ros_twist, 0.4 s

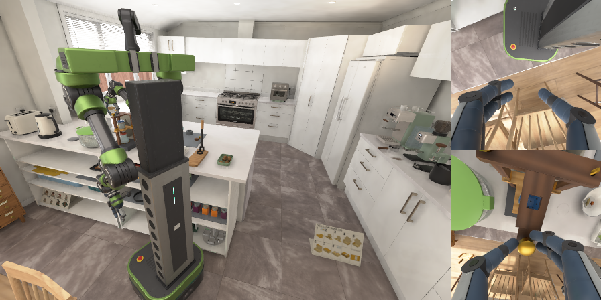R 770 -138 1224, -1 -1 -100, -75 -66 2, 23, tips 0 -21 144, 12 14 144, -12 23 147. L 37 220 840, 0 0 -100, -100 0 0, 40, tips 0 29 145, 12 -28 146, -12 -28 146. Base. Camera -902 491 1675, 55 -71 -44, -78 -62 4

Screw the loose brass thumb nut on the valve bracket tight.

right_twist: {linear: {x: 0.000, y: 0.000, z: -0.001}, angular: {x: 0.01, y: -0.02, z: 1.80}}
right_gripper: {position: 0.033}
right_thumb: {thumb_x: 0.000, thumb_y: -0.005, thumb_z: 0.004}
right_index: {index_x: 0.000, index_y: 0.012, index_z: 0.006}
right_middle: {middle_x: 0.000, middle_y: 0.000, middle_z: 0.000}
left_twist: {linear: {x: 0.000, y: 0.000, z: 0.000}, angular: {x: 0.00, y: 0.00, z: 0.00}}
left_gripper: {position: 0.040}
left_thumb: {thumb_x: 0.000, thumb_y: 0.000, thumb_z: 0.000}
left_index: {index_x: 0.000, index_y: 0.000, index_z: 0.000}
left_middle: {middle_x: 0.000, middle_y: 0.000, middle_z: 0.000}
cmd_vel: {linear: {x: 0.000, y: 0.000}, angular: {z: 0.000}}
